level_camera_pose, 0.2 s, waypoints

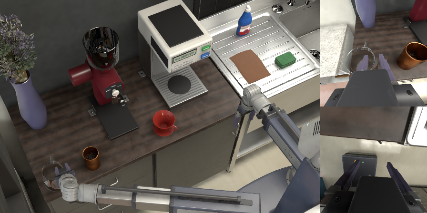R 409 1840 1168, 0 100 0, 88 0 47, 80. L -409 1747 872, -34 61 72, 90 0 43, 32. Camera 1856, 0 83 56, 100 -1 0
R602960542500600500588500547080 L398937468466561572590500543032

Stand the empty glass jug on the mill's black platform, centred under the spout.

L397940470468566568590500543032
